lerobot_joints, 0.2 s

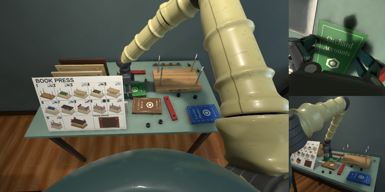R joints 114 13 33 97 -58 -42 -28, 735 -63 18, -6 0 -100, 99 -13 -6, 112. Torso joints 679. Head -14 52. Camera 124 -19 721, 60 -15 -78, -25 -97 0
{"j1.pos": 113.8, "j2.pos": 13.2, "j3.pos": 32.6, "j4.pos": 96.9, "j5.pos": -57.6, "j6.pos": -41.9, "j7.pos": -27.8, "grip.pos": 100, "t1.pos": 679.4, "pan.pos": -14.4, "tilt.pos": 51.7}

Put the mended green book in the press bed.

{"j1.pos": 114.3, "j2.pos": 12.6, "j3.pos": 31.6, "j4.pos": 97.9, "j5.pos": -59.1, "j6.pos": -39.6, "j7.pos": -26.1, "grip.pos": 100, "t1.pos": 679.4, "pan.pos": -14.3, "tilt.pos": 51.7}
